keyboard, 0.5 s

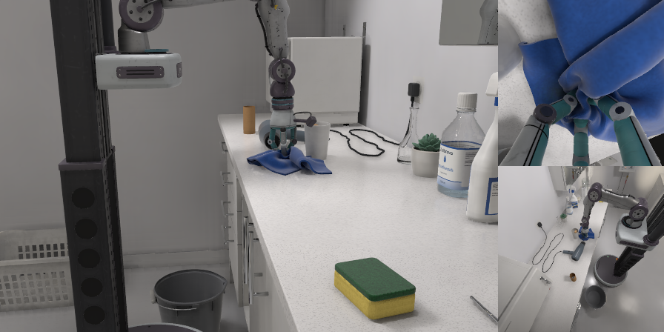R 94 297 1304, 4 100 0, -91 4 -42, 2, tips 0 -6 126, 8 4 125, -8 4 117. Camera 1178, 0 24 97, 100 1 0

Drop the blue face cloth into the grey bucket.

> a47 s33 e5 z34
